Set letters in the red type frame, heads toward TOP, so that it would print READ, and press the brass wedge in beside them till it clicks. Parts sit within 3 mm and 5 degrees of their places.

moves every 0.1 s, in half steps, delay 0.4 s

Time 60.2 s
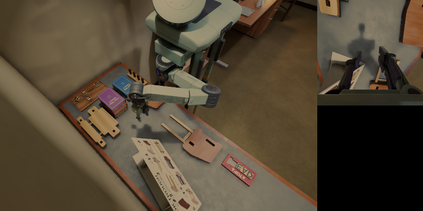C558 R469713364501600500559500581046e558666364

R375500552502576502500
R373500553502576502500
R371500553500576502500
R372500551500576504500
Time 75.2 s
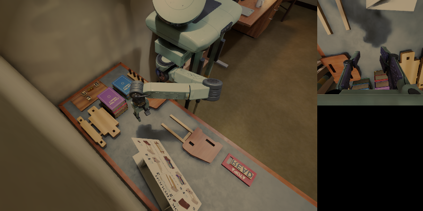C558 R470713366501600500418501442054e562659370

R388500574502506502500e361484479
R384498576500506502500e351492488
R384500578500506502500e347512494
R388502576500506502500e358508509
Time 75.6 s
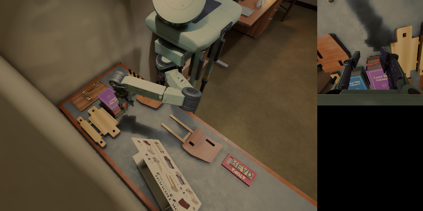C558 R446713381501600500416501446054e535658356

R386500580500506504500e361496527
R386498580500506504500e370490541
R390500578500506502500e376496548
R386500580500506502500e377502558
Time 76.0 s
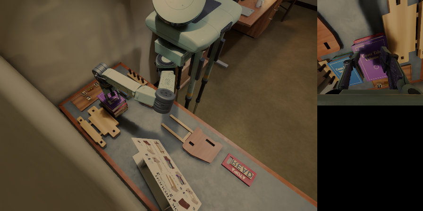C558 R422713397501600500414501450054e504657352

R386504580
R388508580
R390524578500494502500
R396542575500484504500
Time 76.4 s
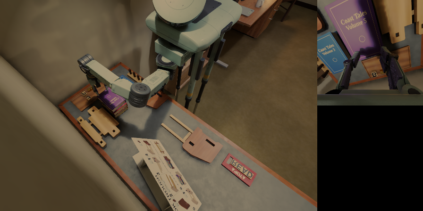C558 R398713414501600500411501454054e475656360

R409556565500480504500
R432558548500480504500
R457560526500486502500
R479556511500492502500
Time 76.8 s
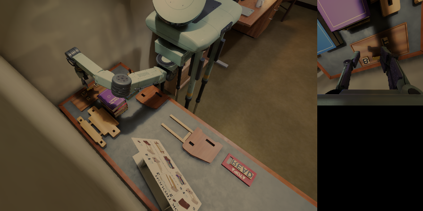C558 R375716431502600500412501452054e451658376

R490542501
R498528498
R500514498
R500506498
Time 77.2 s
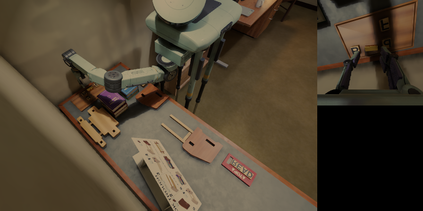C558 R363728440501600500419501442054e437665389

hold
hold
hold
Re505470510
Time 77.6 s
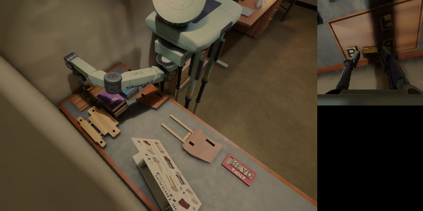C558 R362734440500600500419500441054e436668389

Re509446520
Re511438525
Re509444528
R500500500e510448530
R500500500e505468522
hold
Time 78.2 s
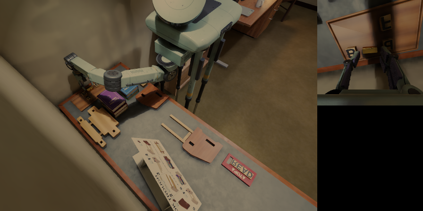C558 R362734440500600500419500441054e437662390

hold
hold
R500514502500488500500e496512494
R500526502500478500500e491526488
